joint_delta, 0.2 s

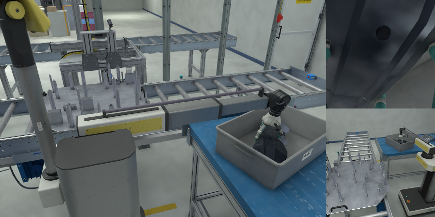R joints 89 241 241 4 -96 -131, 87 -897 115, 7 10 -99, 73 67 12, 116, tips 0 -68 147, 57 33 149, -55 32 148. Torso joints 757. Camera -822 -36 890, 85 -24 -47, -28 -96 0

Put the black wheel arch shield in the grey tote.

R500500500499501500485t500513502i499491501m501490501 T497
